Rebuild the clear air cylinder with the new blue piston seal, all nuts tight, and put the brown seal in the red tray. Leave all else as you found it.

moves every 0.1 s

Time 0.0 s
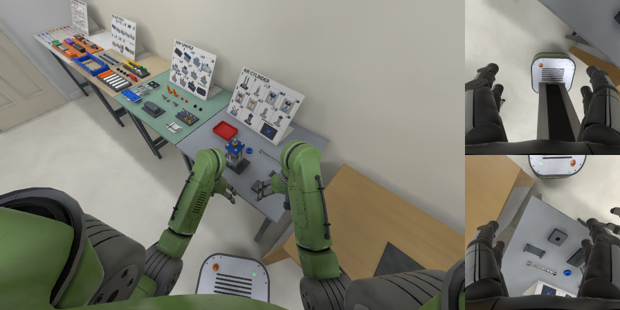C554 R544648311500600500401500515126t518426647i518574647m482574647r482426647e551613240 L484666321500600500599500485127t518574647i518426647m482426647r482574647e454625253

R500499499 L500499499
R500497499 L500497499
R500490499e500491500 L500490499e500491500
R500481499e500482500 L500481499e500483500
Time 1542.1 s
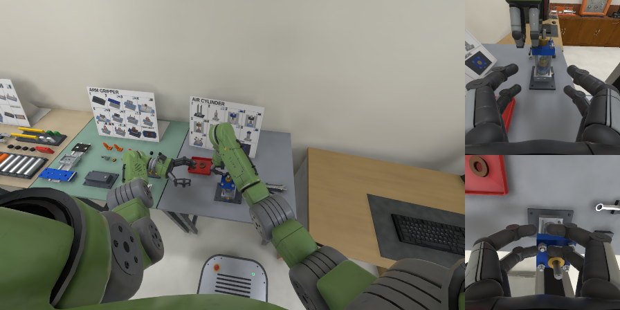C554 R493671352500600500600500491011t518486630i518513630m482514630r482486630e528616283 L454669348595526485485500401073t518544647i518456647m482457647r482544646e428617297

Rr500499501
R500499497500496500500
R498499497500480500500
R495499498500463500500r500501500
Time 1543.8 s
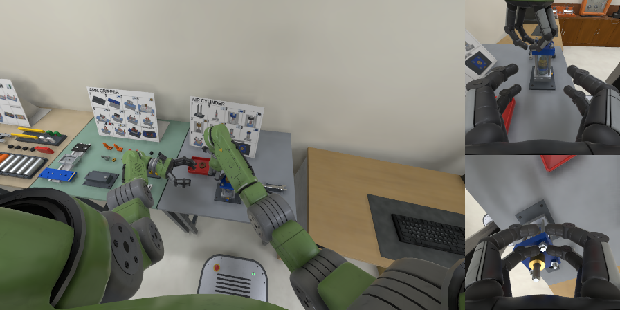C554 R488671350500600500557500582005t518489631i518511631m482513631r482488631e526612282 L454669348595526485485500401073t518544647i518456647m482457647r482544646e428617297

Rt500503500i500495500m500500499r500500499
R502500499t500504500i500495500
Rt500504500
Rt500504500
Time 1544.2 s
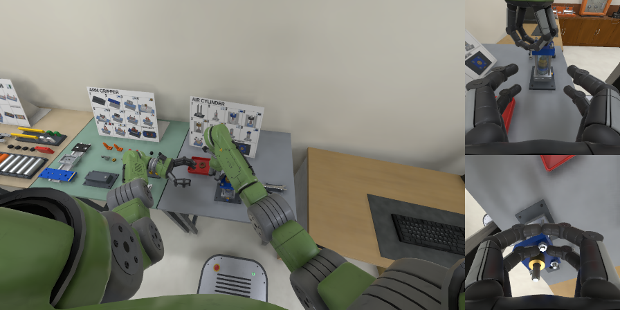C554 R489671350500600500557500582000t518493631i518506631m482513631r482487631e526612282 L454669348595526485485500401073t518544647i518456647m482457647r482544646e428617297

Rt500502497i500494496m500494497r500506497
Ri500494496
Rt500502497i500493496m500494498r500507497
Rt500503498
Rt500504498i500493497m500493497r500508497
R501500499500503500500t500505498i500493496m500492496r500509496
R503500501500519500500i500492495m500491495r500510495
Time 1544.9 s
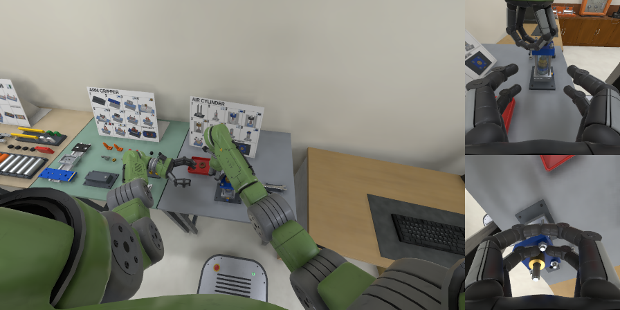C554 R489671350500600500558500581000t518493630i518504630m482512630r482488631e526612282 L454669348595526485485500401073t518544647i518456647m482457647r482544646e428617297

R505500503500537500500t500506497i500491495m500490495
R507500504501546500500i500491494r500511494
R507500503501548500500t500507496i500490494m500489494r500512494
R508500502500549500500i500489493m500488494r500513493
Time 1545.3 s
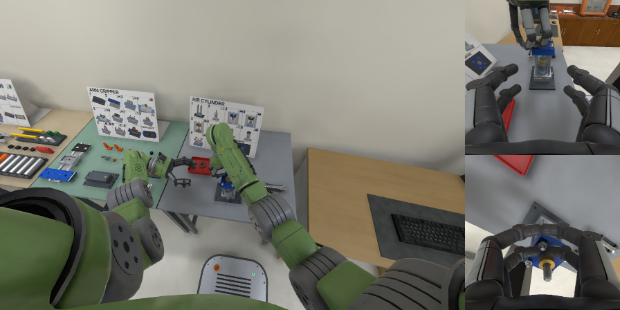C554 R491671351500600500594500535000t518493630i518504630m482512630r482488631e527614283 L454669348595526485485500401073t518544647i518456647m482457647r482544646e428617297

R508500501500546500500t500508495i500488492m500487493r500514492
R506500500501529500500m500486492
R503500499501511500500i500487491r500515491
Rt500509494i500486491m500485491r500516491
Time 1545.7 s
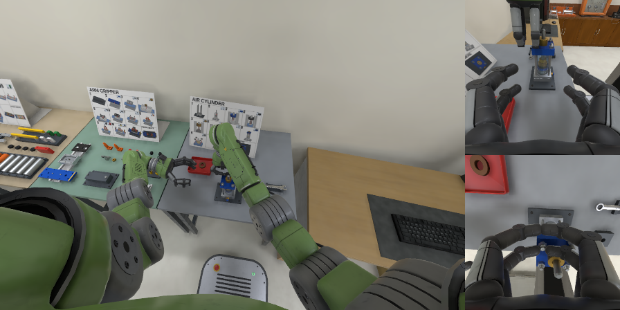C554 R493671352500600500600500492000t518493630i518504630m482512630r482488631e528616283 L454669348595526485485500401073t518544647i518456647m482457647r482544646e428617297

Ri500485490m500484491r500517490
Rt500509494
R501500500500500500500t500505496i500491493m500488493r500512493
Rt500497499i500503498m500497497r500504497
Rt500492501i500511501m500503500r500497500
Rt500492501i500511501m500504500r500496500
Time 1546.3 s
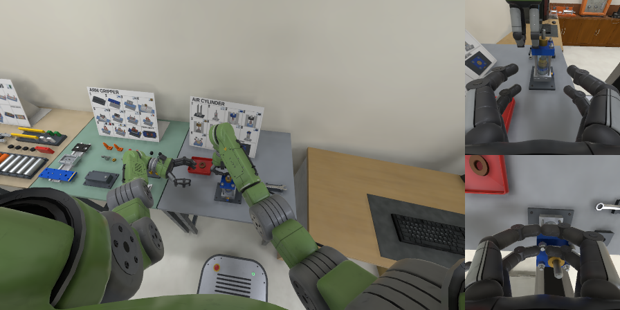C554 R493671352500600500600500492001t518490629i518507629m482512630r482488630e528616283 L454669348595526485485500401073t518544647i518456647m482457647r482544646e428617297

Rm500505501
R501499498m500503500
Rm500501500
R501499498500497500500
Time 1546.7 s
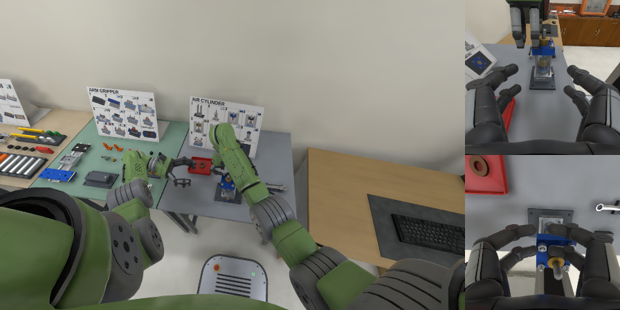C554 R493671351500600500600500492014t518485630i518515630m482516630r482484631e528616283 L454669348595526485485500401073t518544647i518456647m482457647r482544646e428617297

R498499498500480500500
R495499498500463500500
R493499497500453500500
R494499496500452500500
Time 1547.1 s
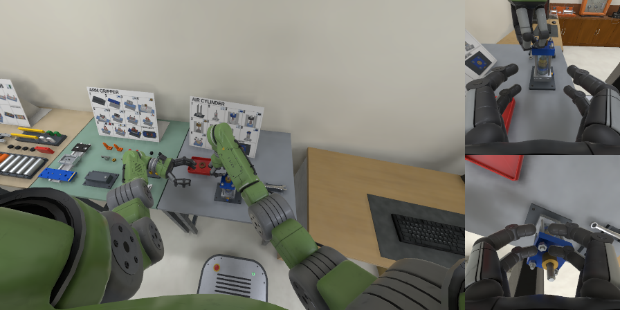C554 R491671351500600500594500535015t518484631i518515630m482516630r482484631e527614283 L454669348595526485485500401073t518544647i518456647m482457647r482544646e428617297

R495499495500451501500
R496499494500455501500
R498499495501471500500
R500499497501488500500
